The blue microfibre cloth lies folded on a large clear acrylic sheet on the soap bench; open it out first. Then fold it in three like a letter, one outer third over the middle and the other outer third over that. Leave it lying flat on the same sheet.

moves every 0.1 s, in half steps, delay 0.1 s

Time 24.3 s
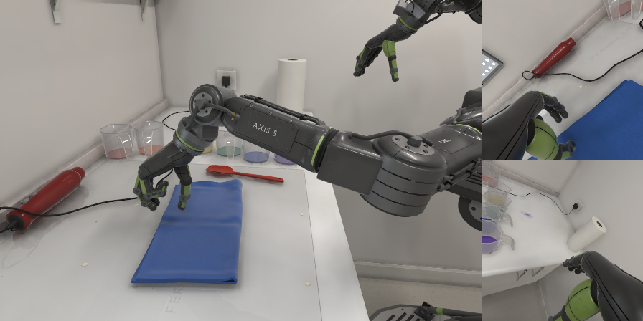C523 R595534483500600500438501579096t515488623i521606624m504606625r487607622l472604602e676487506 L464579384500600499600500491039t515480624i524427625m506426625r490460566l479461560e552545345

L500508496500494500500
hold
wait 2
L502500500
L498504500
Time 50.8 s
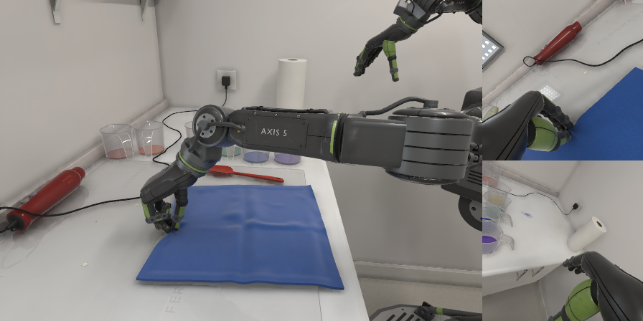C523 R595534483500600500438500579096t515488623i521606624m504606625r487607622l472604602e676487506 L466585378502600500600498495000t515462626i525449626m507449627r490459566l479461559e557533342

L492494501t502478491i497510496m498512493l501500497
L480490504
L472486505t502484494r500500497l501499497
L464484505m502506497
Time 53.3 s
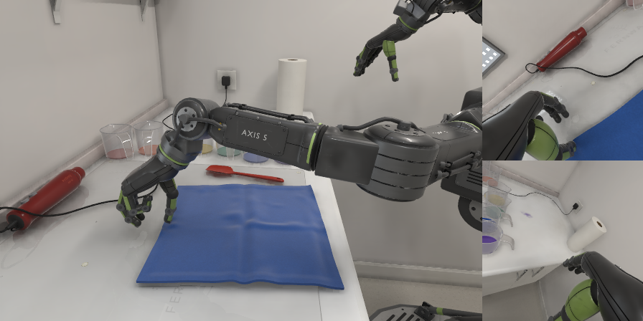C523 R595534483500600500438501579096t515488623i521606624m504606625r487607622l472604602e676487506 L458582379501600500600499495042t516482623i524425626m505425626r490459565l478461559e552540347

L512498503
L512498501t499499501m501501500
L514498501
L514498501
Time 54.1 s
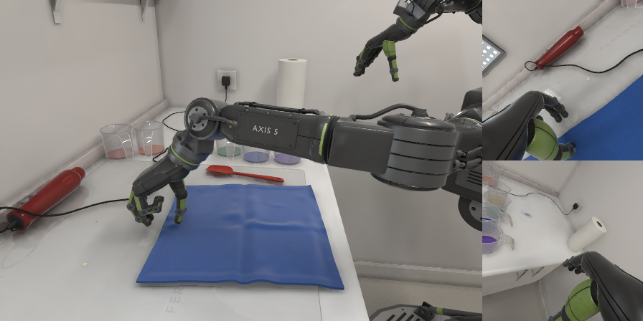C523 R595534483500600500438501579096t515488623i521606624m504606625r487607622l472604602e676487506 L462583379501600500600499495041t515481625i524425626m507426625r490460566l478461560e555536344

L502498502
hold
hold
L502500502
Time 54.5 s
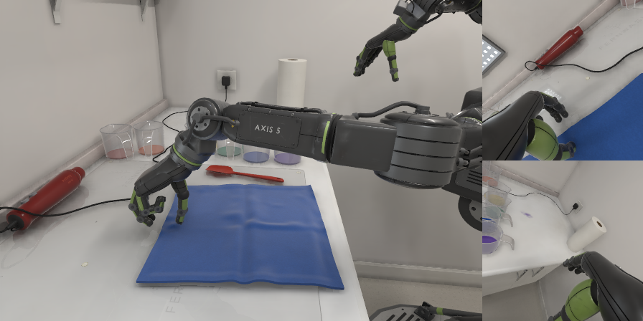C523 R595534483500600500438501579096t515488623i521606624m504606625r487607622l472604602e676487506 L463583379501600500600499495041t515481625i524425626m507426625r490460566l478461560e555535344

L502504500504500504500
L500508500
L500506500
L502508502
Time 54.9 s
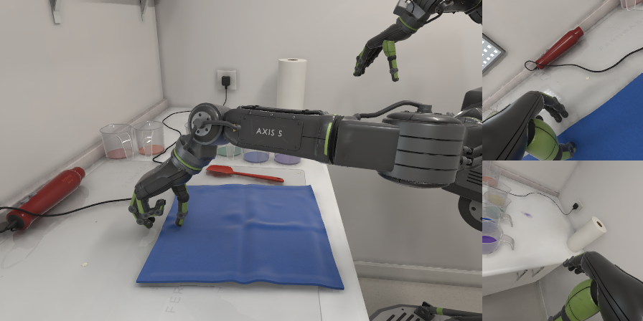C523 R595534483500600500438500579096t515488623i521606624m504606625r487607622l472604602e676487506 L462585379499600502600501495041t515481625i524425626m507426625r490460566l478461560e556535344

L502508502
L502506502
L502498502
hold
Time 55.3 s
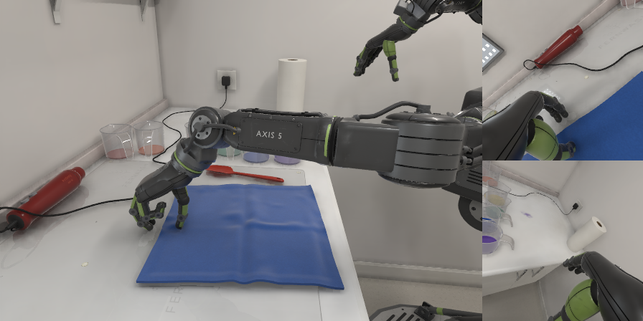C523 R595534483500600500438500579096t515488623i521606624m504606625r487607622l472604602e676487506 L463585379499600502600501495040t515481624i524425626m507426625r490460566l478461560e556535343

hold
hold
Lt501500500
hold
hold
L502500500
L502502500
L502498502
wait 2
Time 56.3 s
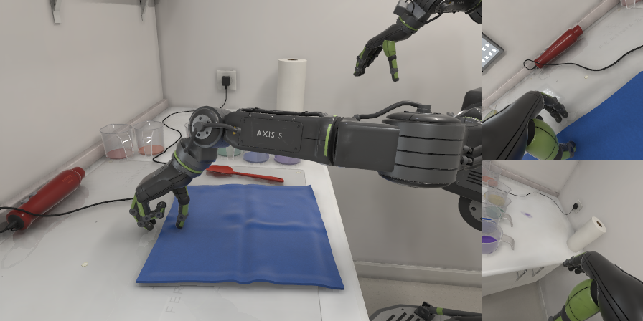C523 R595534483500600500438500579096t515488623i521606624m504606625r487607622l472604602e676487506 L463585379500600502600500495040t515481624i524425626m507426625r490460566l478461560e556535343

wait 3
Lt500499500i500503500m500501500
L504500500t500495500i500507500m500505500
L506502499m500505500
L506502501t500495500i500507499m500505500
L506502501t500496500i500507500m500505500
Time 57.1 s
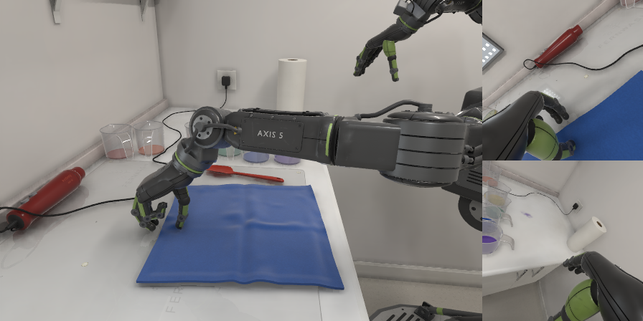C523 R595534483500600500438500579096t515488623i521606624m504606625r487607622l472604602e676487506 L463585379500600502600500495033t515478624i524431626m507430625r490460566l478461560e556534343

L508502501500500502500t500496500i500506500m500505500
L508502501t500496500i500505500m500505500
L508502501t500496500i500507500m500505500
L506502501t500496500i500506500m500505500
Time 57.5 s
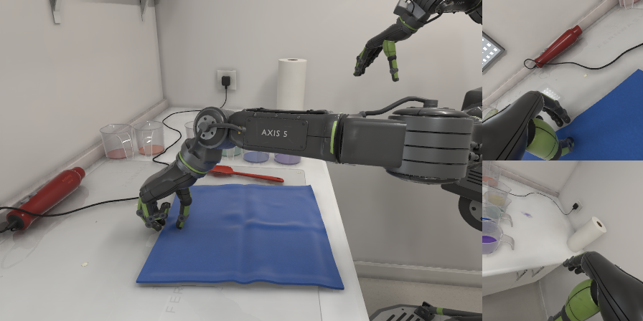C523 R595534483500600500438500579096t515488623i521606624m504606625r487607622l472604602e676487506 L465585379499600502600501495021t515473624i524438626m507435625r490460566l478461560e557533342

L506502501t500496500i500506500m500506500
L508502501t500496500i500507499m500506500
L508502501t500496500i500507499m500506499
L508502501t500496500i500506499m500506499
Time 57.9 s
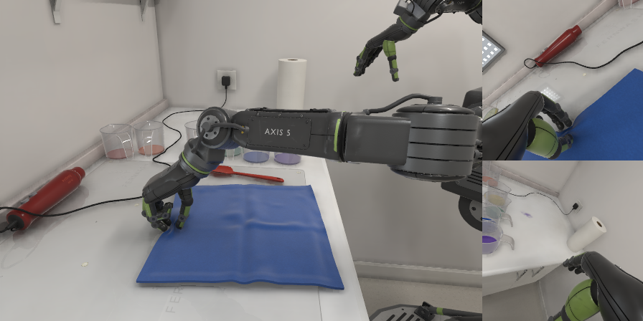C523 R595534483500600500438500579096t515488623i521606624m504606625r487607622l472604602e676487506 L466585379499600502600501495009t515468624i524445626m507442626r490460566l478461560e558532342

L508502501t500496500i499505499m500506500
L508502501t500496500i499505499
Lt500495500m500506500
Lt500497500i499503499
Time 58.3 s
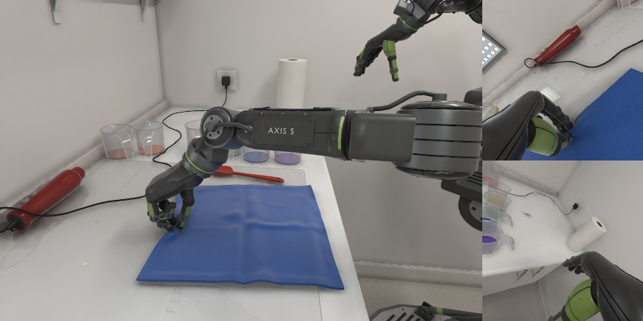C523 R595534483500600500438500579096t515488623i521606624m504606625r487607622l472604602e676487506 L467585379499600502600502495003t515466625i525450626m507447626r490460566l478461560e559531341

Lt501490497i498505498m499506497r500500499l501500499
Lt501482495i497508497m498509495r500500497l501500497
L500500502t502478492i497510496m498511494
L496496502r500500497l501500497
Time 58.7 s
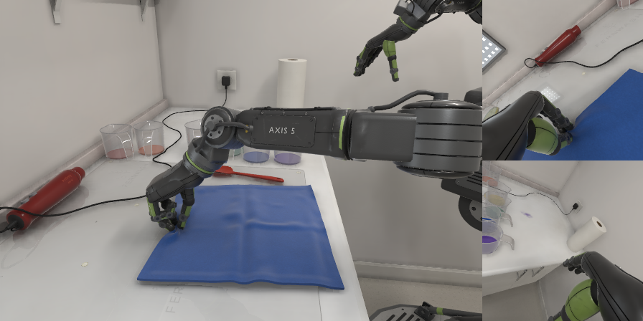C523 R595534483500600500438500579096t515488623i521606624m504606625r487607622l472604602e676487506 L467585379499600502600501495000t515466625i524452625m506449626r490460564l479461558e559531341

L486492503r500500497l501500497
L474488503r500500497
L466484503r500500497l500500498
L462486506r500500497l500500498
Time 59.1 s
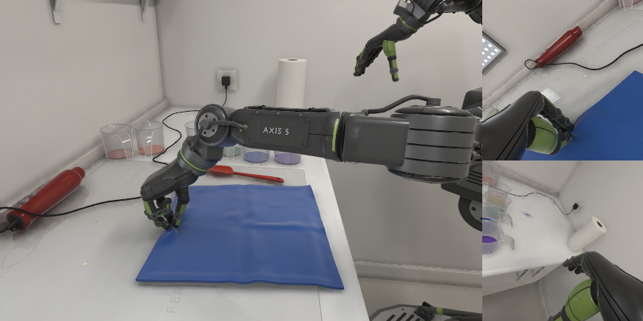C523 R595534483500600500438500579096t515488623i521606624m504606625r487607622l472604602e676487506 L464584379499600502600501495000t514465625i525453625m506450626r491460561l480461555e557533343

L468488505
L476492502r500499498l500499498
L488494501
hold
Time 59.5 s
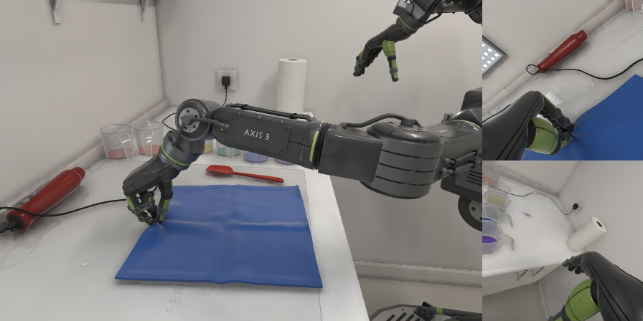C523 R595534483500600500438500579096t515488623i521606624m504606625r487607622l472604602e676487506 L457582380499600502600501495000t514465625i525453625m506450626r491460558l479461553e551540347

Lr499499499l500499499
hold
Lr499499499
Lr500498499l500499500
L512494501498500504500
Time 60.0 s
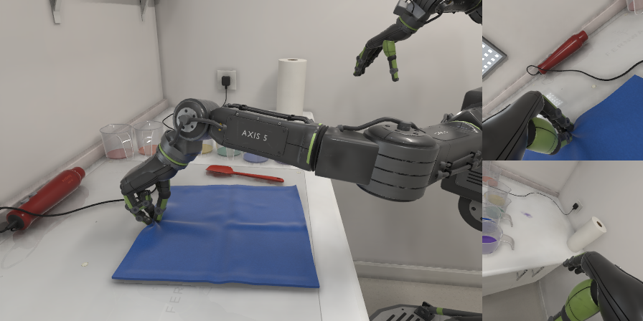C523 R595534483500600500438500579096t515488623i521606624m504606625r487607622l472604602e676487506 L456582380499600502600501495000t514465625i525453625m506450626r490459557l478459551e551541347

L530490499499498512500
L552486497500498522500
L570486495501498528500
L578490494501500530500
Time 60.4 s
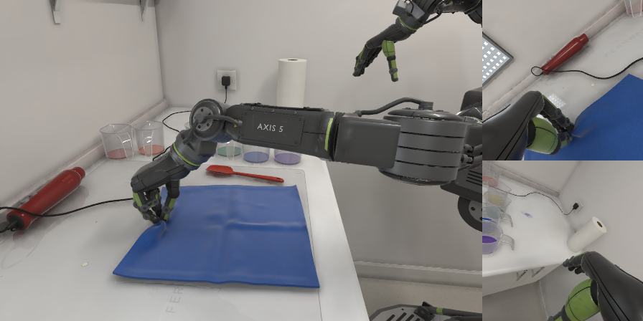C523 R595534483500600500438501579096t515488623i521606624m504606625r487607622l472604602e676487506 L463580379487599501599513496000t514465625i525453625m506450626r490457556l478458551e563527340

L578494496501500528500
L576498501503500528500
L575502503503500526500
L572506501502502520500
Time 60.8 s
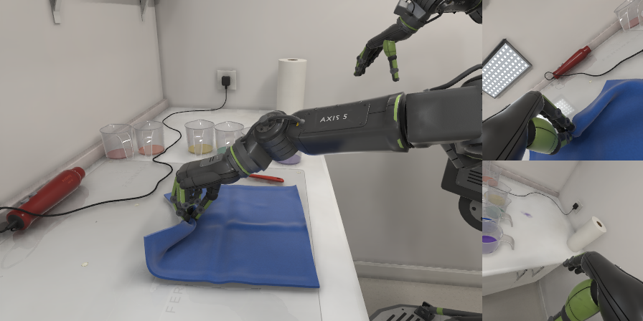C523 R595534483500600500438501579096t515488623i521606624m504606625r487607622l472604602e676487506 L479580378466594501594534496000t514464625i525453625m506450626r490457556l478458551e579522331

L568510501501502512500
L556510501501500506500
L538510502
L522506502
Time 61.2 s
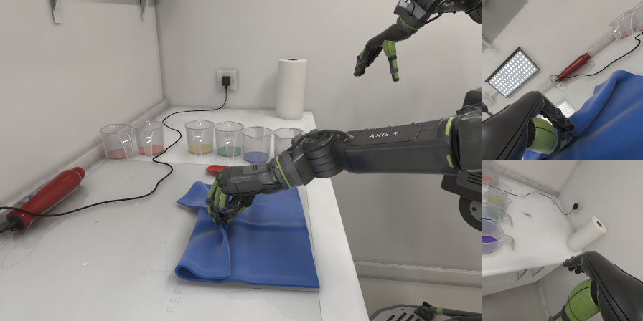C523 R595534483500600500438500579096t515488623i521606624m504606625r487607622l472604602e676487506 L492582378458591502590542496000t514464625i525453625m506450626r490457556l478458551e588525326

hold
L502500502
hold
hold
hold
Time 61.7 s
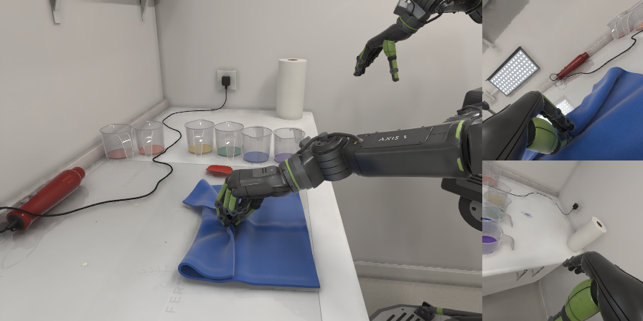C523 R595534483500600500438500579096t515488623i521606624m504606625r487607622l472604602e676487506 L494583378458591502591542496000t514464625i525453625m506450626r490457556l478458551e589525326

L502496500499500492500i496507497
L504494500499500486500t502488496i498500500m500502497r500501502l500501501
L504494500498500484500t501504499i500487502m501487500r500501504l501503503
L504494502498500484500t501515500i501478501m501481500r500501506l501502507
